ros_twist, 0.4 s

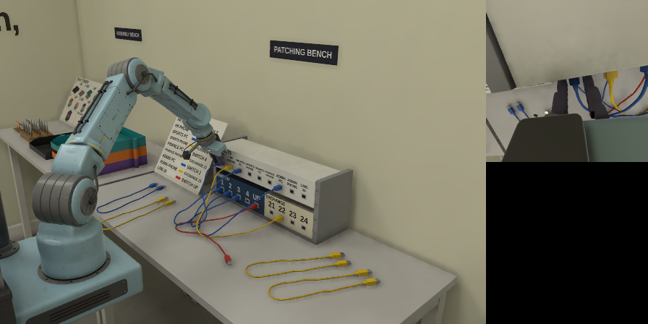R 694 250 908, 42 -1 -91, -1 -100 1, 22. Base. Camera -251 -969 1446, 62 71 -33, 75 -66 0

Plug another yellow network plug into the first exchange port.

twist: {linear: {x: -0.103, y: 0.047, z: 0.034}, angular: {x: 0.02, y: -0.09, z: 0.06}}
gripper: {position: 0.022}
cmd_vel: {linear: {x: 0.000, y: 0.000}, angular: {z: 0.000}}
